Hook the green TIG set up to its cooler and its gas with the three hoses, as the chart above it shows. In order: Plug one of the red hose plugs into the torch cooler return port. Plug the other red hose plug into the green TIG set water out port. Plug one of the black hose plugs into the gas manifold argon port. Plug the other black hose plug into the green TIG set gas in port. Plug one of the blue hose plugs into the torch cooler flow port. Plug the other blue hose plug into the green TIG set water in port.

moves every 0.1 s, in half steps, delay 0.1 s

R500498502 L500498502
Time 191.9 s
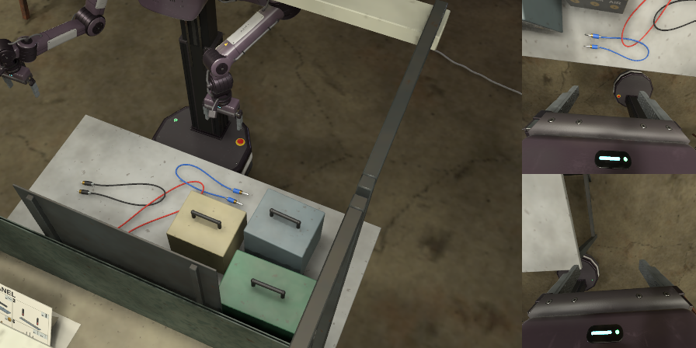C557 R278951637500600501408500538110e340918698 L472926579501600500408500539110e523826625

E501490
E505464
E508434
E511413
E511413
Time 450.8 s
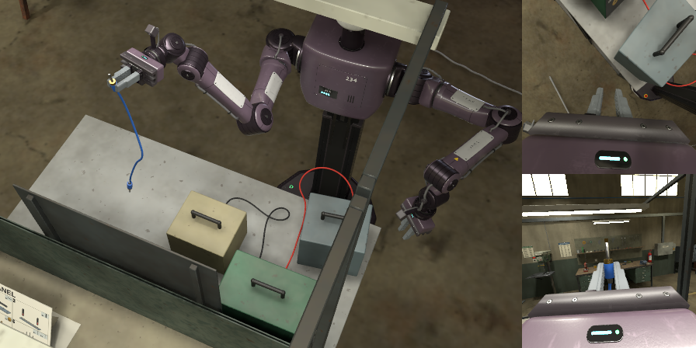C557 R412790505443479421419500559016e500873542 L614926469479598493470500595022e682856525

R555498481 L485524494500526500500e478488478
R554498479500498500500 L484528497499524503500
R553498482 L483528500499524503490
R554496484 L482528502500524500500
R555494481500498500500 L478528503498524501500
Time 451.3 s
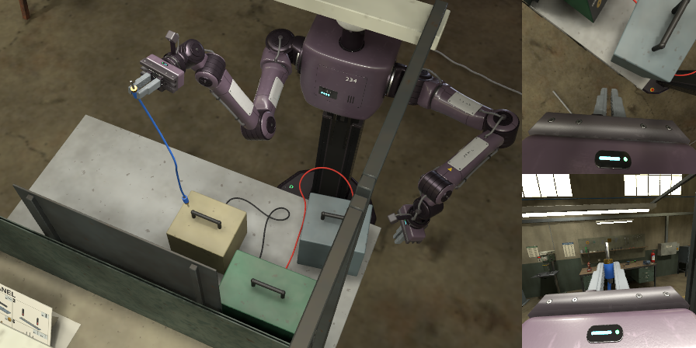C557 R427790499444479420418500558016e502879543 L610934467477597499493500600007e678854520

R554496477 L478532503499524503500
R555498475 L480534505501524502493
R557500476500498500500 L483534506500524500500
R561500479 L483534506498524501500
R562500483500498500500 L480536511498518501500
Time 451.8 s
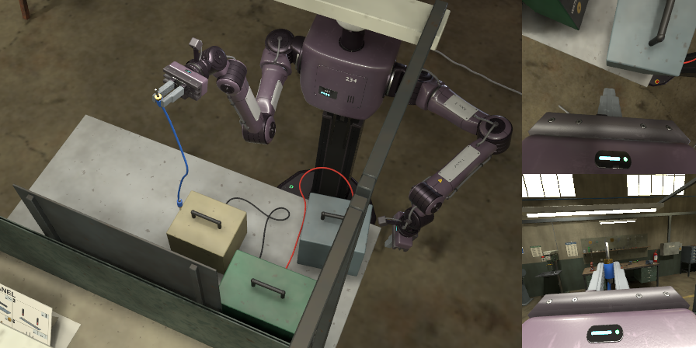C557 R443790492445479419417500556016e503884543 L604943468477597504517500599000e673856515

R564498484 L477540514498510501500
R566498482500498500500 L475548515e474508479
R569500479 L473558514
R561500479 L474554511
R544500485 L482540508
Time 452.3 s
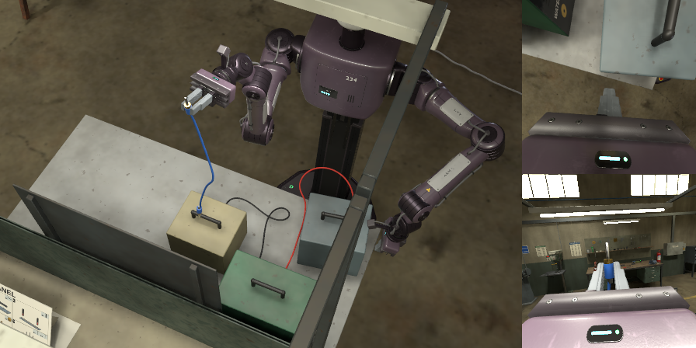C557 R462790486446479419417500556016e502884544 L598957471477597505524500597000e667859511

R525496493 L487520506
L496506506
hold
hold
L499498503
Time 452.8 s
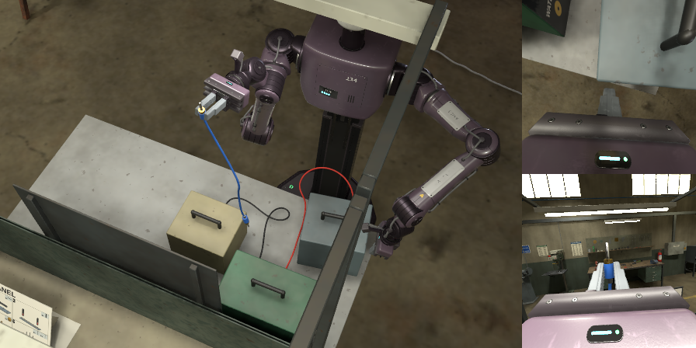C557 R467790484446479419417500555016e502883544 L596962471477597505523501597000e666861510

hold
hold
R498498505 L497498503
R496498508
L497498503
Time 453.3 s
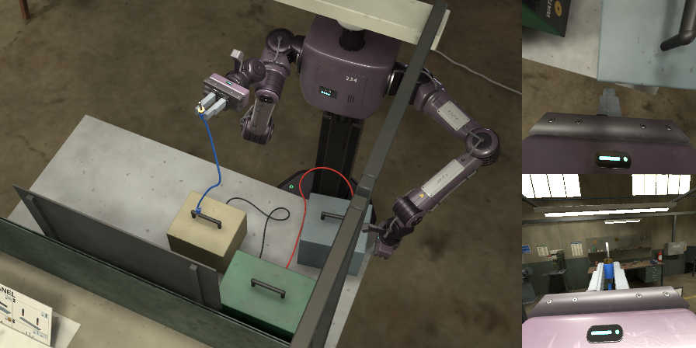C557 R466790483446479419417500555016e502884544 L596962471477597505523501597000e666861510

hold
hold
hold
hold
hold
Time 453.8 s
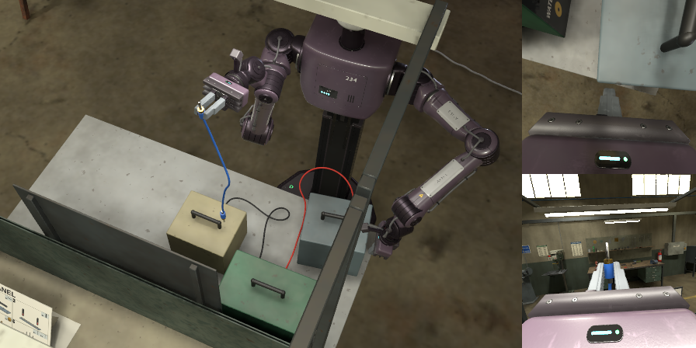C557 R466790484446479419417500555016e502884544 L596962471477597505523501597000e666861510

L497498503
L493498504
L492498507
L490498508
L491498505
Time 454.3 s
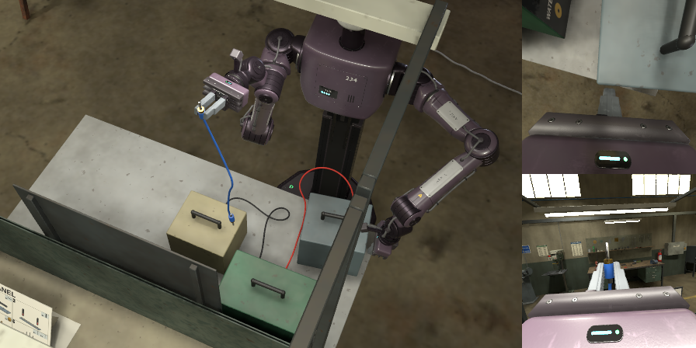C557 R466790484446479419417500555016e502884544 L594962472477597505523501597000e665861509

L491498505
L491498505
L491498505
L489496506
L499498503500500500500
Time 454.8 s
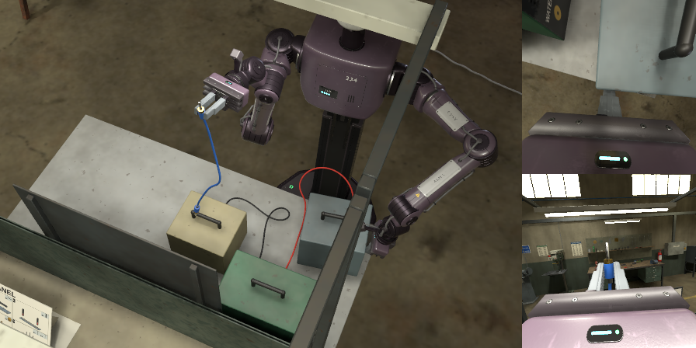C557 R467790484446479419417500555016e502884544 L593962472477597505523500597000e664861509

L499496503
hold
hold
hold
hold
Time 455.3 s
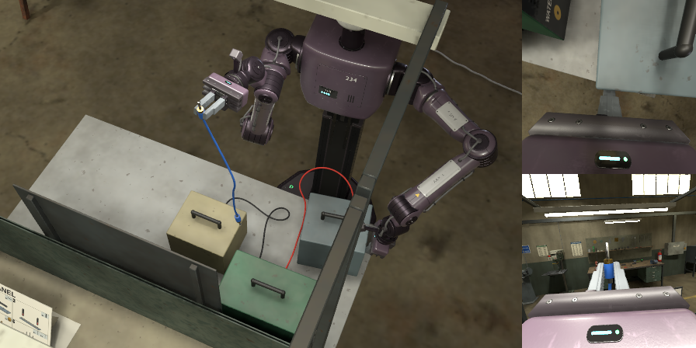C557 R466790484446479419417500555016e502884544 L593962472477597505523500597000e664861509

hold
L497498503
L490498501
L482496502
L473496503
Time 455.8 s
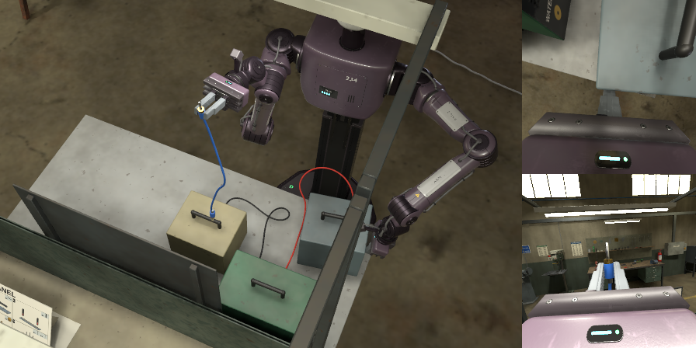C557 R467790484446479419417500555016e502884544 L593962472478597505523500597000e663861508

L465496503
L457494504499502504500
L450494502500504506500
L443492500501508508500
L434492499501512508500
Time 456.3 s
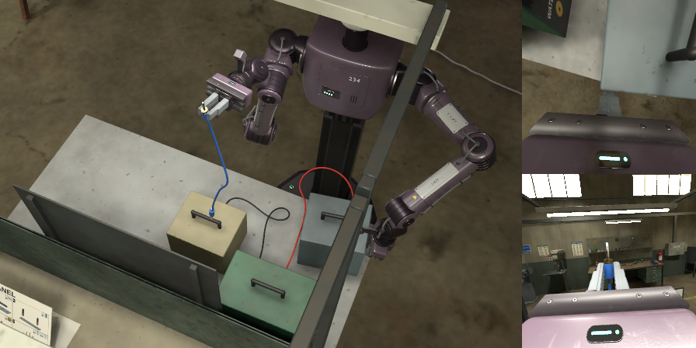C557 R469789483446479418417500555016e502884544 L592963469481598505522500597000e658861506

L430492500501514510500
L429492503502516512500
L432490504502516512500
L432490504502514512500
L434490504502514512500
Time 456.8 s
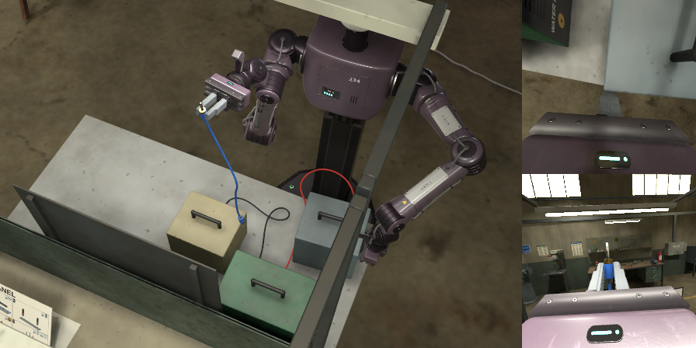C557 R467790483446479419417500555016e501884544 L585963465482598507532499595000e650860502

L437490507502514512500
L445490512502510512500
hold
hold
hold
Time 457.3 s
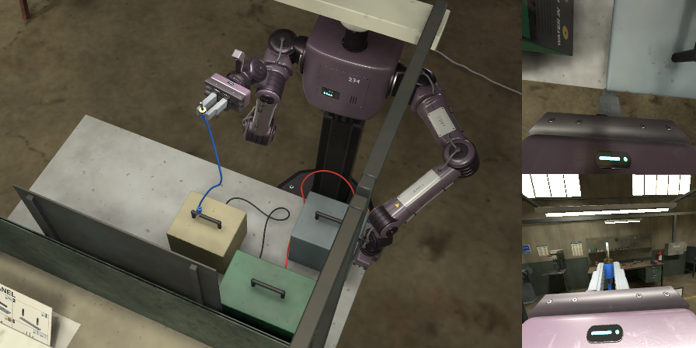C557 R467790483446479419417500555016e501884544 L582962463482598507538500593000e646860501

hold
L448492516503510509500
L438492511503514509500
L430492511504516511500
L429494514504516511500
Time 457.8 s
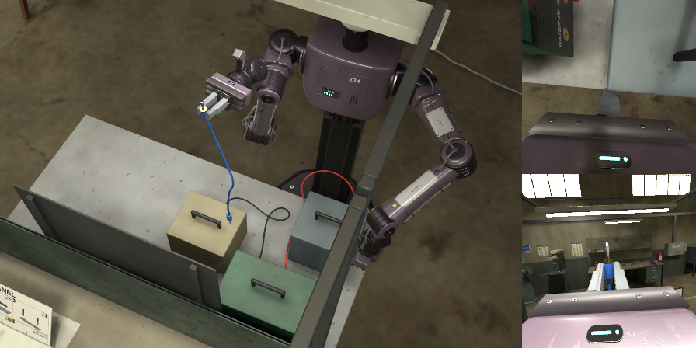C557 R468790483446479419417500555016e501884544 L580962461483598508542500591000e642860500

L427494514504516511500
L427492516505516513500
L432492517506516513500
L434492518506516511500
L437494520503516509500
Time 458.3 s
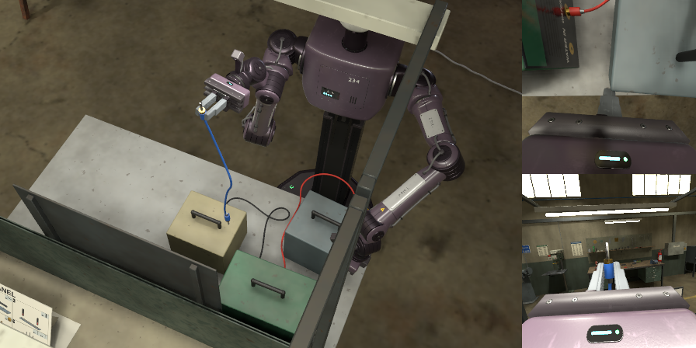C557 R467790483446479419417500555016e501884544 L571962459484598510552500586000e632860499

L438492521503514509500
L438494521505514509500
L436494522506514511500
L458496521506510511500
L479496518
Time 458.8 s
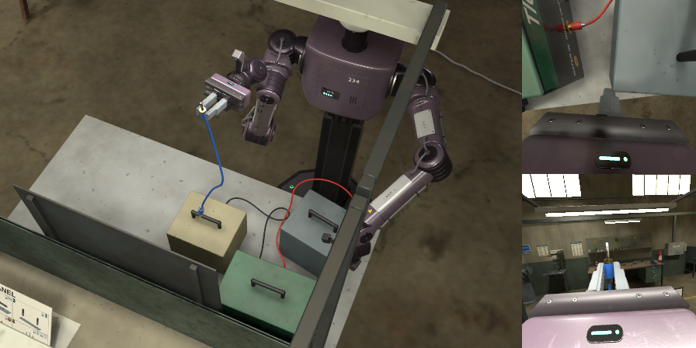C557 R467790483446479419417500555016e501884544 L565962457485598512560500580000e625861498

L493496517
L503496514e508500499
L513496508
L524494502
L532494495
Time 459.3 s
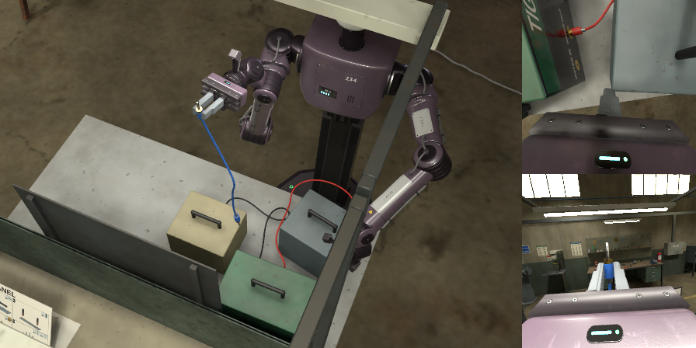C557 R465790484445479419417500556016e501883544 L565962457481597513562502579000e629860498

L530496490
L516500492
hold
hold
hold
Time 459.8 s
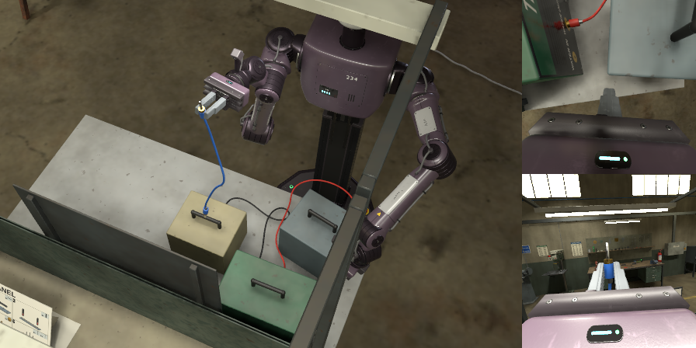C557 R467790484446479419417500555016e502883544 L571961455480597514561501579000e630860499

hold
hold
L504496505
L504496505
hold
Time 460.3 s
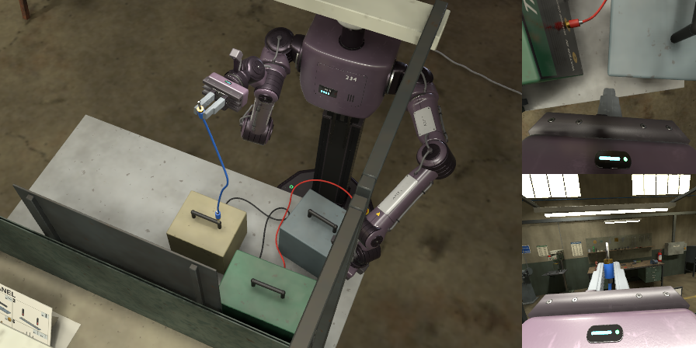C557 R466790484446479419417500555016e502883544 L571961456481597514561501579000e631860499

L499498504
hold
hold
hold
hold
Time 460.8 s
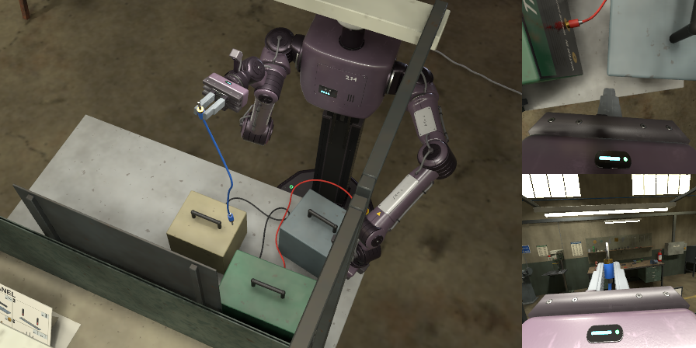C557 R466790484446479419417500555016e502883544 L571961456481597514561501579000e631860499

L501498504
hold
hold
hold
hold
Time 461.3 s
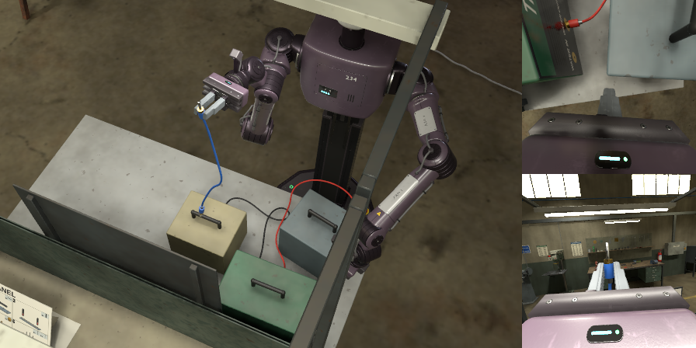C557 R466790484446479419417500555016e502883544 L571961456481597514561501579000e631860499

hold
hold
hold
hold
hold
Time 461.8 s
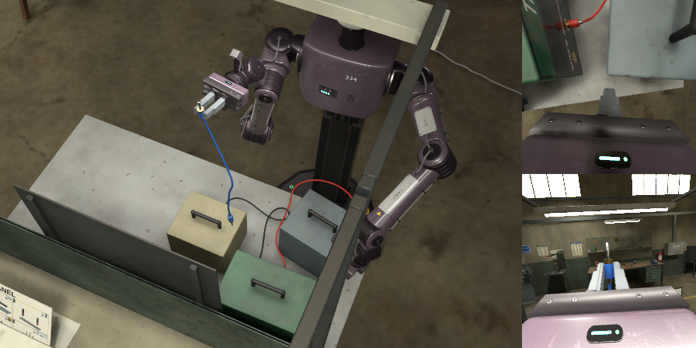C557 R466790484446479419417500555016e502883544 L571961456481597514561501579000e631860499

hold
hold
hold
hold
hold
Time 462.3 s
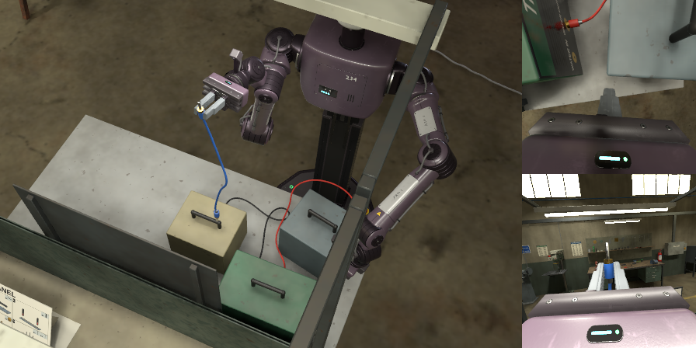C557 R466790484446479419417500555016e502883544 L571961456481597514561501579000e631860499

hold
hold
hold
hold
hold
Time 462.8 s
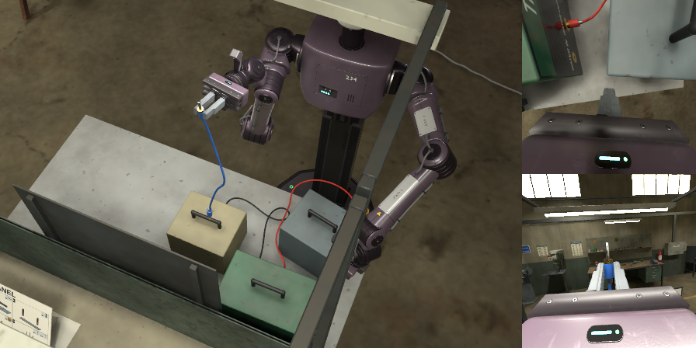C557 R466790484446479419417500555016e502883544 L571961456481597514561501579000e631860499

hold
hold
hold
hold
hold
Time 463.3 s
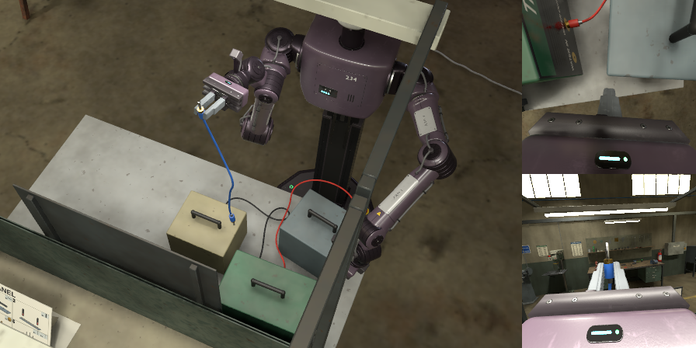C557 R466790484446479419417500555016e502883544 L571961456481597514561501579000e631860499

hold
L512500515
L525504530499498498500
L538504544
L545504557500498500500
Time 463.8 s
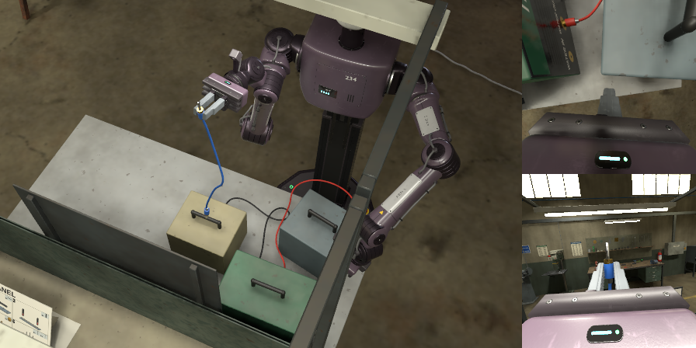C557 R466790484446479419417500555016e502883544 L574962460481597514561500579000e638859499

L544502561500496500500
L538500563
L535498564500498500500
L532498567e546494518
L532498567
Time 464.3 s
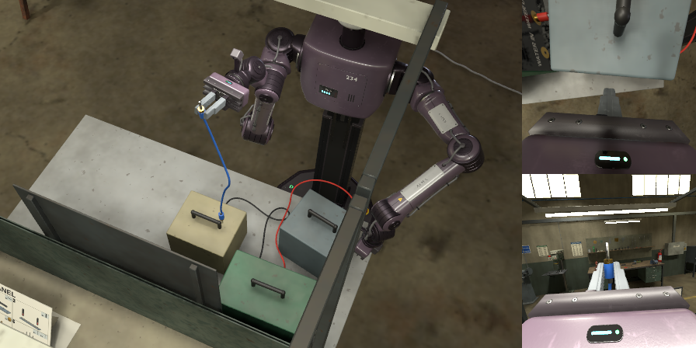C557 R466790484446479419417500555016e502883544 L585962476481597513559501581000e656858505

L531498566
L525500555
L515498537
L501498523
L491498516
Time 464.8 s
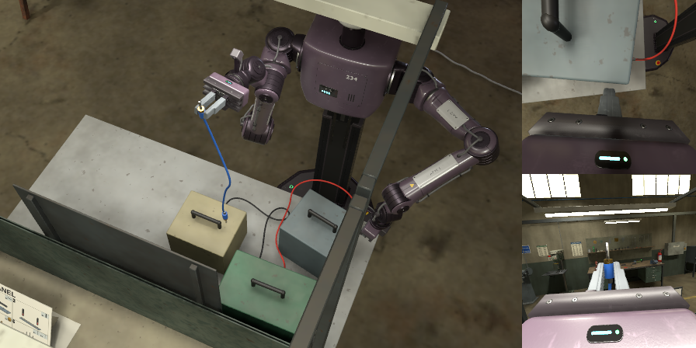C557 R467790484446479419417500555016e502884544 L592962490481597513559501581000e665859509

L487498511
L488498508
L489498510
L487498513
L482498517
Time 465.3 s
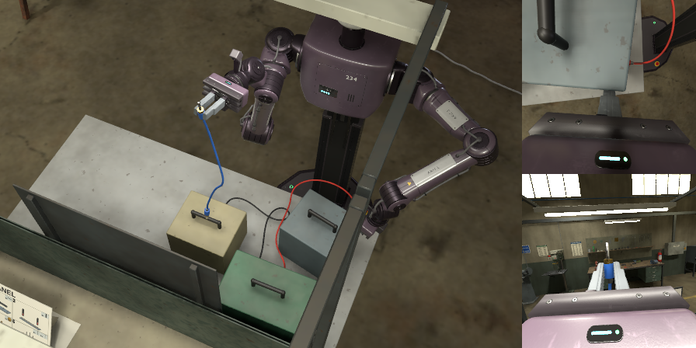C557 R467790483446479419417500555016e502884544 L590962491481597513558501581000e664859508

L477496519
L472496522
L465496529
L464494538504498505500
L461494547504494507500
